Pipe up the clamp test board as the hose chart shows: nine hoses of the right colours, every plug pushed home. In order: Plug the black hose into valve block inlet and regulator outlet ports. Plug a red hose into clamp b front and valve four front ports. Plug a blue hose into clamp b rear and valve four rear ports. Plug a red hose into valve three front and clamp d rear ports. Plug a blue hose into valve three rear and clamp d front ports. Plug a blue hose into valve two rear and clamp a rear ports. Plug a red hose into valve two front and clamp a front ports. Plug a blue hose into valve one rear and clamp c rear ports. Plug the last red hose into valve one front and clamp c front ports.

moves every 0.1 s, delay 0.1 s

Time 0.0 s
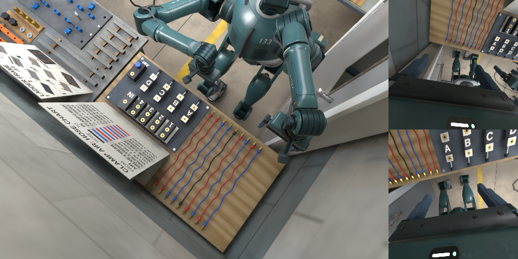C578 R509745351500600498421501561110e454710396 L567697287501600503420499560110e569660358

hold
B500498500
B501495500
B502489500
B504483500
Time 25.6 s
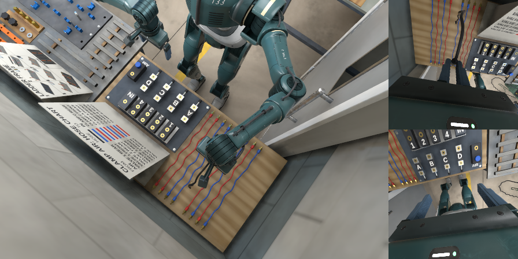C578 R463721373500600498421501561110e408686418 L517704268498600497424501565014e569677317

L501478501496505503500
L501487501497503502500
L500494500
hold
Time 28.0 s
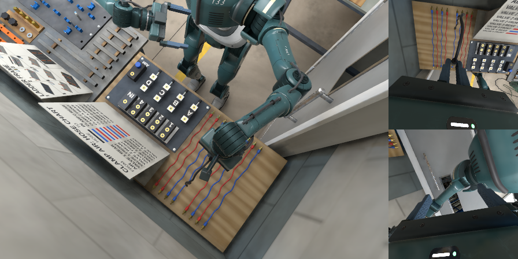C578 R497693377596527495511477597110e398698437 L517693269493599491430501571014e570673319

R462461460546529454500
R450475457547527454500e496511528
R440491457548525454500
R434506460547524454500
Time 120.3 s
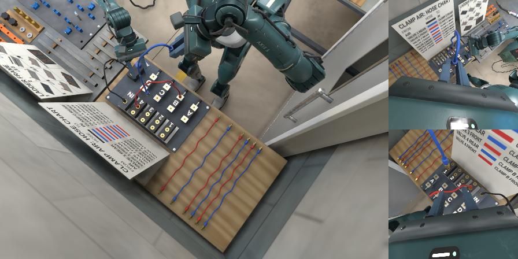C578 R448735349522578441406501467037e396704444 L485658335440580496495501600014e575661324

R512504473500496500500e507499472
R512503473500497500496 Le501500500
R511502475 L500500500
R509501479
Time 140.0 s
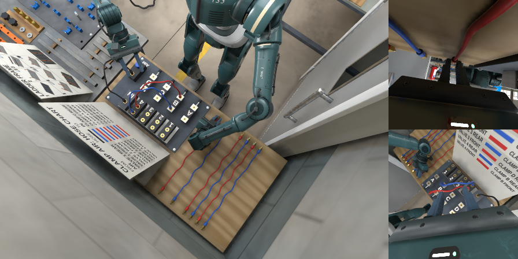C578 R443729350525578442408501461043e395702447 L531799327549560563421500561012e560724317

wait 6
L499499499
L498496499
L498491498
L497487498499500501500
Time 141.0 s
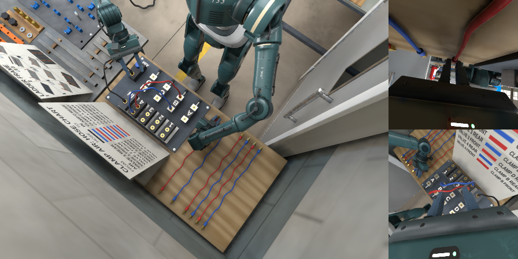C578 R443729350525578442408501461043e395702447 L531798326549560563421500561012e560724317

L496483496
L494480493498500502500
L493477491497500502500
L492474490496500503500e503481496
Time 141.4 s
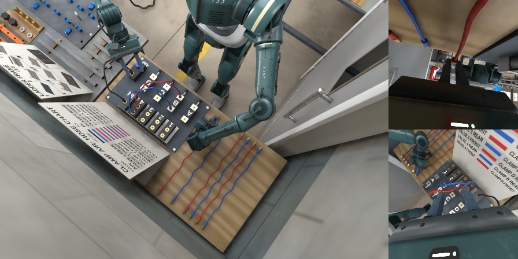C578 R443729350525578442408501461043e395702447 L529790324548563562421500561012e562720316

L490470487495500504500
L488466485494500505500
L486464483494500505500
R500500500 L485462482493500506500
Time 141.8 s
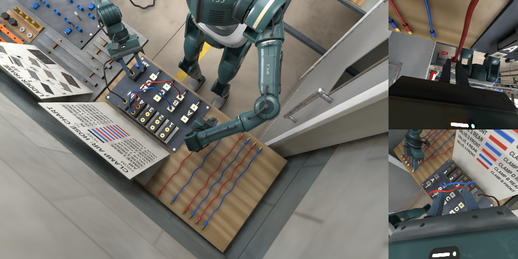C578 R443729350525578442408501461043e395702448 L524777318544570556421500561012e564712314

L486462480492500506500
L487462480491500507500
L485463480491500507500e501477499
L484463480491500507500
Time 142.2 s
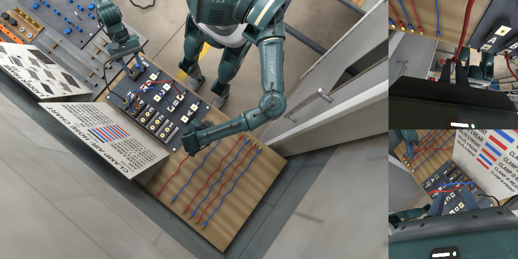C578 R443729350525578442408501461043e395702448 L519761310537580547421500561012e565703313

L484466480491500507500
L484467480491500507500
L484467481492500507500e494479502
L484467483492500506500e493474503
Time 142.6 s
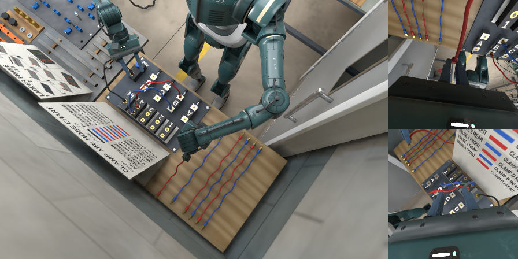C578 R443729350525578442408501461043e395702447 L511745300527590534421500561012e563692313

L486468485492500506500
L488471486493500505500
L491476487494500504500
L492476488495500504500
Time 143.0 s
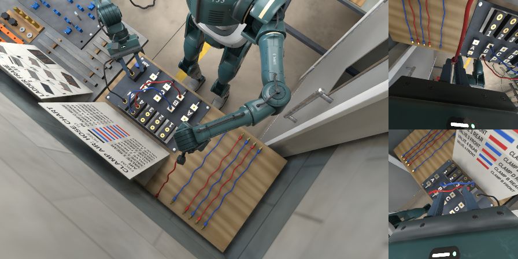C578 R443729350525578442408501461043e395702447 L506734294521594526421501561012e561686314

L494479491496500504500
L496482493496500503500e498489503
L497485494497500502500
L496486495498500502500
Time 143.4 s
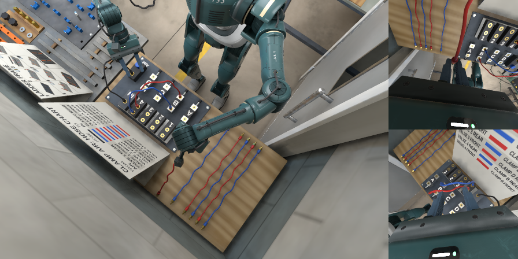C578 R443729350525578442408501461043e395702447 L504725290516597520421501561012e560682315

L496487496498500502500
L497488497498500501500
L497488498498501501500
L497487498498501501500
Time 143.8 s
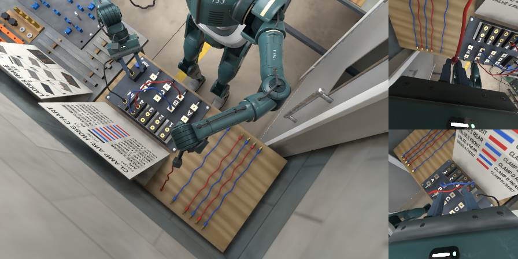C578 R443729350525578442408501461043e395702447 L503720289515597517421501561012e559679316

L498486497498500502500
L498487497498500502500
L498486498498501502500e499488503
L498483499497502502500e500483505
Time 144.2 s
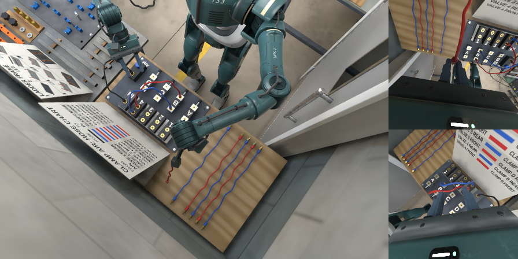C578 R443729350525578442408501461043e395702447 L502713287512598514421501562012e558675317

L498480500497502503500
L498478502496503504500
L498474503495504505500
L497470504495505506500
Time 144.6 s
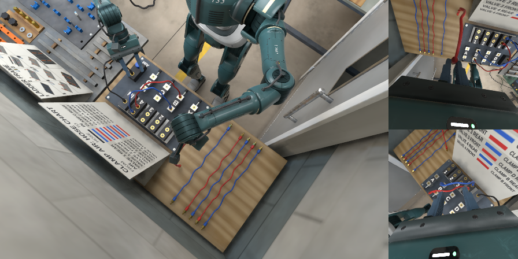C578 R443729350525578442408501461043e395702447 L501704288507599507424501565012e559670319

L497467506494506506500e507484506
L497466508493506507500
L497466509493507508500
L497466510494509508500
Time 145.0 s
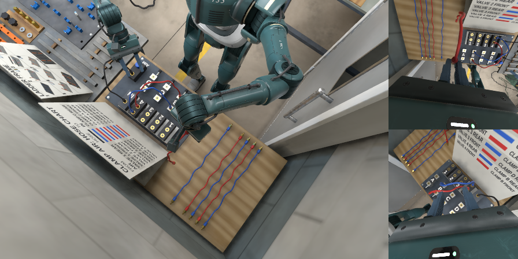C578 R443729350525578442408501461043e395702447 L499692290499600499430500571012e562665321

L496468513494510509500
L496471517494510509500
L496473520494510509500e514491506
L496475522495511509500
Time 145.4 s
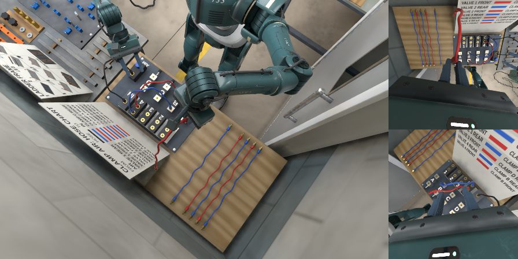C578 R443729350525578442408501461043e395702447 L497677297484598489442499582012e568660324

L495478525495511509500
L493480527496512510500
L492483528497512510500
L492486529497512509500
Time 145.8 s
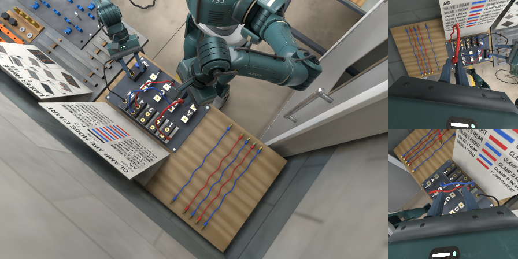C578 R443729350525578442408501461043e395702447 L494670306470595487455498589012e572659325

L492487530497512509500
L492486532497513509500
L493488531497512509500e508498502
L493490528497511508500
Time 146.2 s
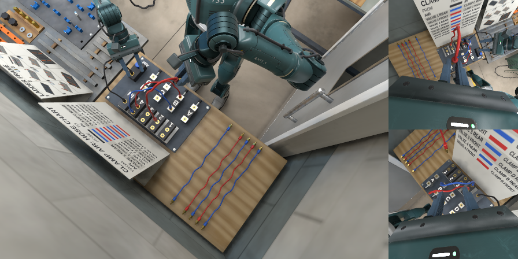C578 R443729350525578442408501461043e395702447 L490664319456589489472499596012e575659325

L494490525498510508500
L494491522498509507500
L494492519498508506500
L495494517499507505500
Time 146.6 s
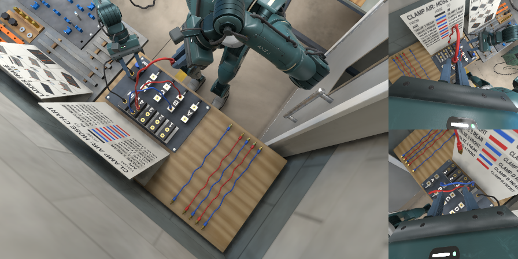C578 R443729350525578442408501461043e395702447 L487660329446584492486500599012e577659326

L497496514499506504500
L498497510499504503500
L499497506500503502500
L499498503500502501500
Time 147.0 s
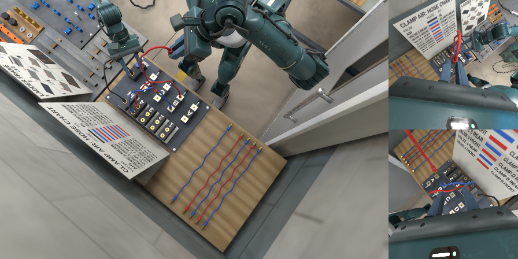C578 R443729350525578442408501461043e395702447 L486658334441580495494502600012e577659326

L499499501
hold
hold
hold
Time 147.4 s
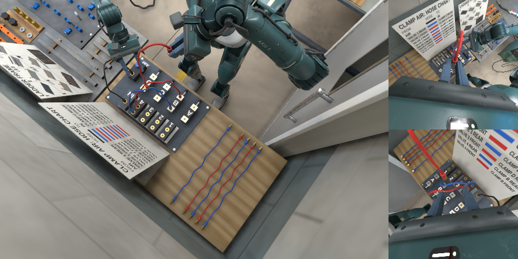C578 R443729350525578442408501461043e395702447 L485658335440580496495501600012e577659325

hold
hold
hold
hold
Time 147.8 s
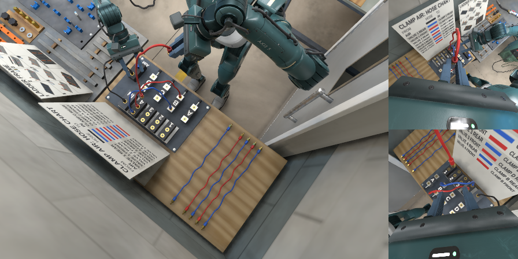C578 R443729350525578442408501461043e395702447 L485658335440580496495501600012e577659325

hold
hold
hold
hold
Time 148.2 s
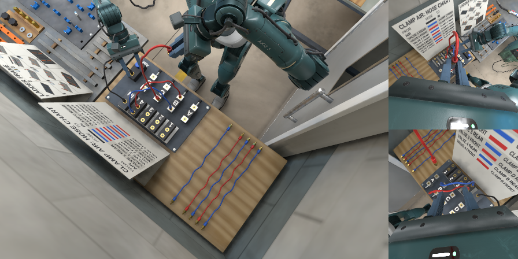C578 R443729350525578442408501461043e395702447 L485658335440580496495501600012e577659326

hold
hold
hold
hold
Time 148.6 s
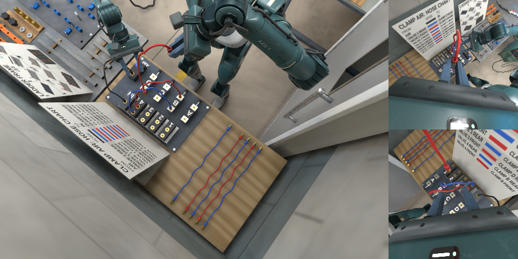C578 R443729350525578442408501461043e395702447 L485658335440580496495501600012e577659326

hold
hold
hold
hold
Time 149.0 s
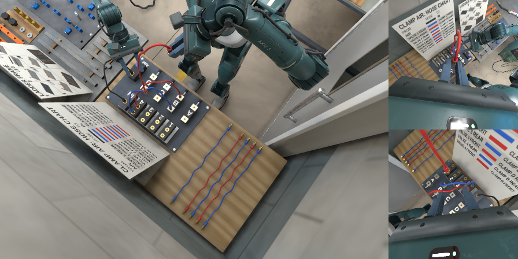C578 R443729350525578442408501461043e395702447 L485658335440580496495501600012e577659326

hold
hold
hold
hold
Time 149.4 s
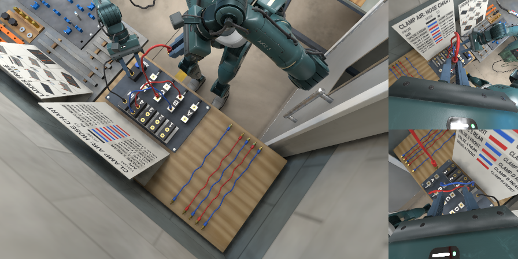C578 R443729350525578442408501461043e395702447 L485658335440580496495501600012e577659326

hold
hold
hold
hold
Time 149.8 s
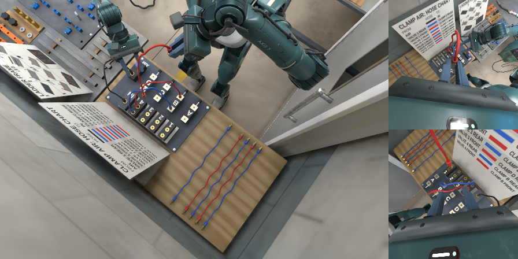C578 R443729350525578442408501461043e395702447 L485658335440580496495501600012e577659326

hold
hold
hold
hold
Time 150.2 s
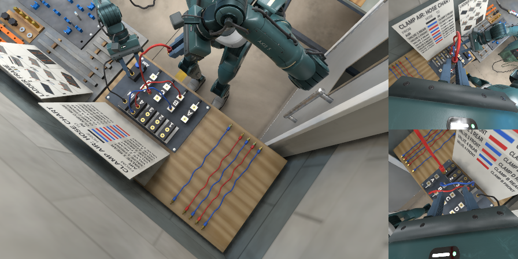C578 R443729350525578442408501461043e395702447 L485658335440580496495501600012e577659326

hold
hold
hold
hold
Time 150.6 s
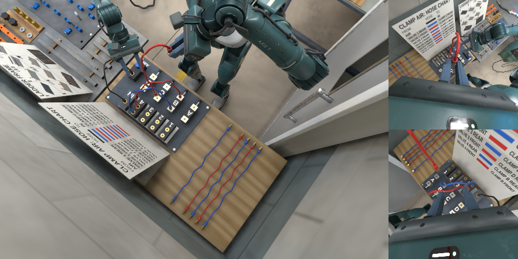C578 R443729350525578442408501461043e395702447 L485658335440580496495501600012e577659326

hold
hold
hold
hold
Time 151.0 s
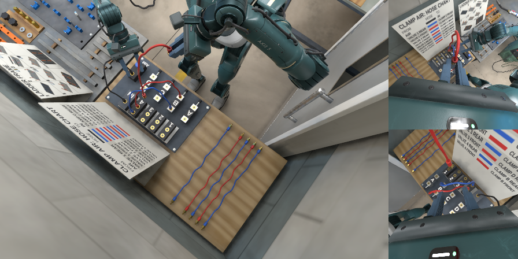C578 R443729350525578442408501461043e395702447 L485658335440580496495501600012e577659326

hold
hold
hold
hold
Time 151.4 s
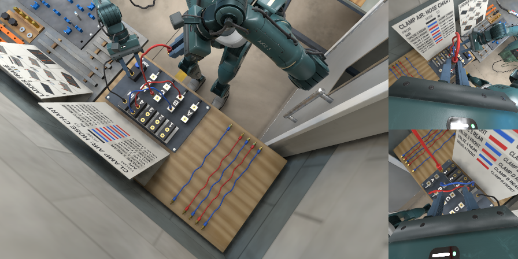C578 R443729350525578442408501461043e395702447 L485658335440580496495501600012e577659326

hold
hold
hold
hold
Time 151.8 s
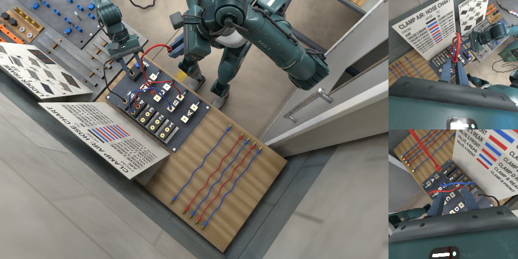C578 R443729350525578442408501461043e395702447 L485658335440580496495501600012e577659326

hold
hold
hold
hold
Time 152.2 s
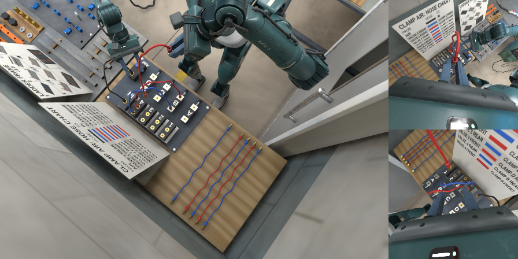C578 R443729350525578442408501461043e395702447 L485658335440580496495501600012e577659326

hold
hold
hold
hold
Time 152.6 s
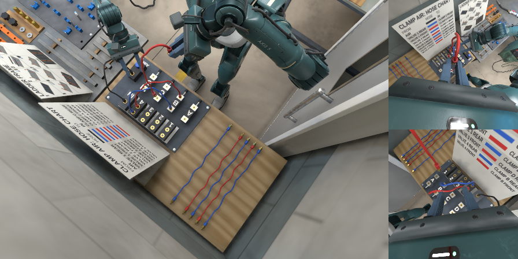C578 R443729350525578442408501461043e395702447 L485658335440580496495501600012e577659326

hold
hold
hold
hold
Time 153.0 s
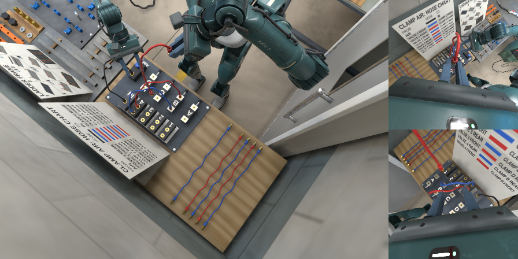C578 R443729350525578442408501461043e395702447 L485658335440580496495501600012e577659326

hold
hold
hold
hold
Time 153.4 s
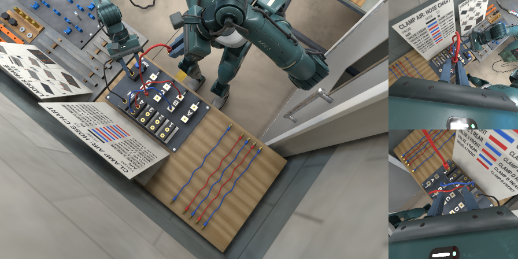C578 R443729350525578442408501461043e395702447 L485658335440580496495501600012e577659326

hold
hold
hold
hold
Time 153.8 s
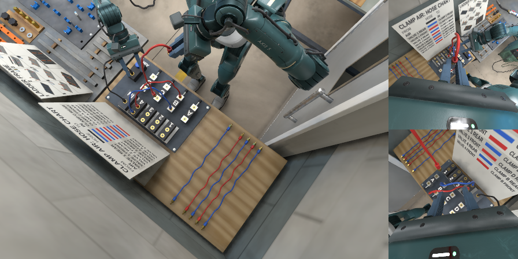C578 R443729350525578442408501461043e395702447 L485658335440580496495501600012e577659326

hold
hold
hold
hold
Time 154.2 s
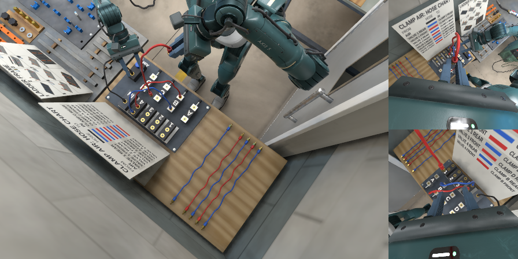C578 R443729350525578442408501461043e395702447 L485658335440580496495501600012e577659326

hold
hold
hold
hold
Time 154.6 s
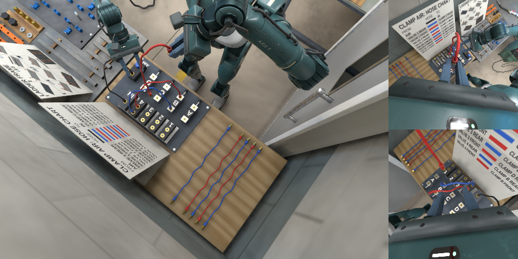C578 R443729350525578442408501461043e395702447 L485658335440580496495501600012e577659326

hold
hold
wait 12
R502502498
R505504496500500500497
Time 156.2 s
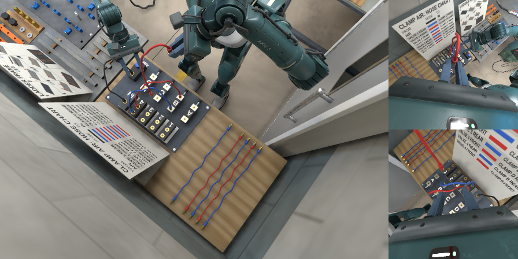C578 R443729350525578442408501461043e395702447 L485658335440580496495501600012e577659325

R509507491501500500507
R513509486501499500497
R516511482501499501500
R518512480501500501496
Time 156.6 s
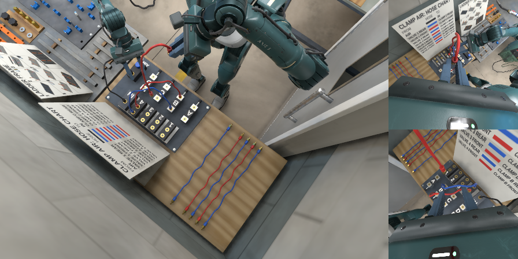C578 R447732347525578443408501461037e396703442 L485658335441580496495502600012e577659326

R518512479
R518512478500500501496
R515508478
R510503479500500500500e509497479
